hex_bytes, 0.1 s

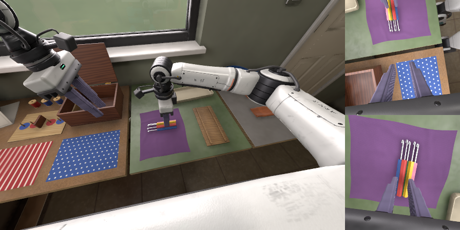R -30 445 312, 0 100 -1, -17 1 99, 24. L -251 296 258, 20 98 4, 17 1 -99, 32. Base. Head -10 52. Camera 498, 0 79 62, 100 0 0

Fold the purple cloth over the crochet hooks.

7DF81B7AA800800800CBD800800800800800800BFB800800800800800
